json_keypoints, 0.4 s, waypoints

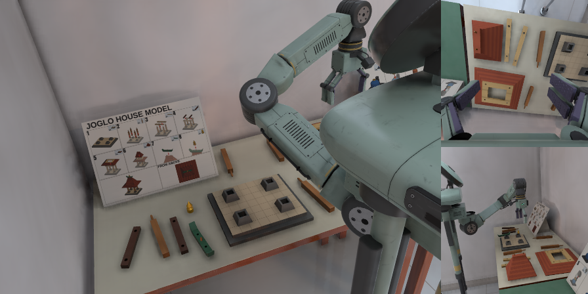R 586 -237 302, 0 0 -100, 0 100 0, 120. Base. Camera -143 483 768, 79 -32 -53, -43 -90 -10
{"arm": {"points": [585.9, -237.3, 421.9, 585.9, -307.3, 301.9, 586.1, -167.4, 301.9]}, "base": [0.0, 0.0, 0.000]}

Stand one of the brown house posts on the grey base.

{"arm": {"points": [638.3, -217.7, 380.7, 653.3, -263.7, 260.8, 626.0, -171.5, 260.6]}, "base": [0.1, 0.0, 0.000]}
